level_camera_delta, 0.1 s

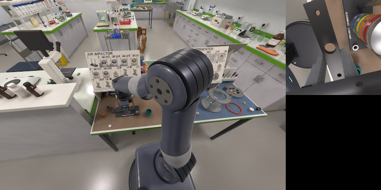R -111 543 352, -1 100 0, -18 0 98, 29. Base. Head -6 49. Camera 751, 0 75 66, 100 0 0

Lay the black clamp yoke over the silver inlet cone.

R498460531500504500490
